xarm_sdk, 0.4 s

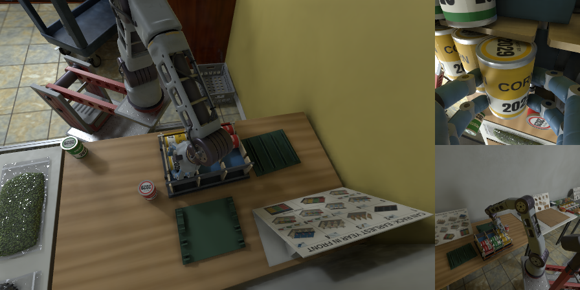R 643 -306 917, -44 4 -90, 57 -76 -31, 47, tips 19 -32 146, 18 32 146, -18 30 146, -18 -31 146. Base. Camera 791 -529 1561, -6 47 -88, 93 34 12
arm.set_servo_cartesian([643.1, -306.3, 916.7, -161.1, 18.3, 42.8])
arm.set_gripper_position(318)
arm.move_thumb(18.5, -31.6, 145.8)
arm.move_index(18.4, 31.5, 145.9)
arm.move_middle(-18.4, 30.3, 145.7)
arm.move_ring(-18.4, -30.7, 145.7)
base.move(0.0, 0.0, 0.0)

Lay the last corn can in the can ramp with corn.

arm.set_servo_cartesian([643.5, -305.6, 918.4, -162.6, 18.8, 42.3])
arm.set_gripper_position(328)
arm.move_thumb(18.5, -32.6, 145.8)
arm.move_index(18.4, 31.9, 146.2)
arm.move_middle(-18.4, 31.7, 145.7)
arm.move_ring(-18.4, -32.0, 145.8)
